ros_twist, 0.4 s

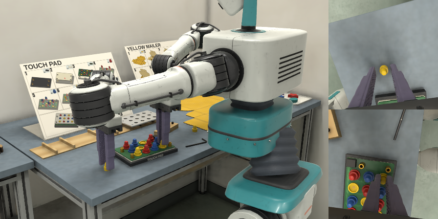R 304 108 867, 0 0 -100, -97 23 0, 12. L 356 319 845, 0 0 -100, 97 -23 0, 34. Base. Camera -446 1027 1354, 60 -74 -30, -78 -63 0

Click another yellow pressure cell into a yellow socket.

right_twist: {linear: {x: -0.003, y: 0.001, z: -0.019}, angular: {x: 0.00, y: 0.00, z: 0.00}}
right_gripper: {position: 0.000}
left_twist: {linear: {x: 0.000, y: 0.000, z: 0.000}, angular: {x: 0.00, y: 0.00, z: 0.00}}
left_gripper: {position: 0.034}
cmd_vel: {linear: {x: 0.000, y: 0.000}, angular: {z: 0.000}}
